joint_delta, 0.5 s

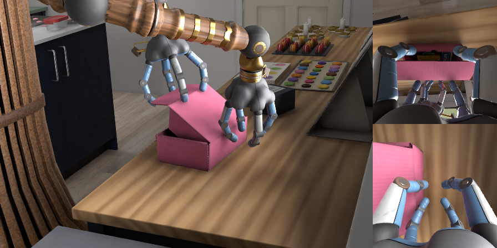R joints 14 76 -102 55 100 -70 90, 790 -1 872, -13 22 -97, 62 -75 -25, 54, tips 0 -37 179, 37 0 178, 0 36 178, -37 0 179. L joints 29 89 -110 121 64 -73 46, 574 22 968, 23 -3 -97, -59 79 -17, 128, tips 0 74 179, 74 0 179, 0 -74 179, -74 0 178. Torso joints 414. Base. Camera 1202 -1338 1411, -38 86 -34, 92 39 -5

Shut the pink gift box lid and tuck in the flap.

R499498500497500501498501t500501500i500500500m500500500r500500500 L496494483499455506515501t500500499i500500500m500500500r500500501 T503 B500500500
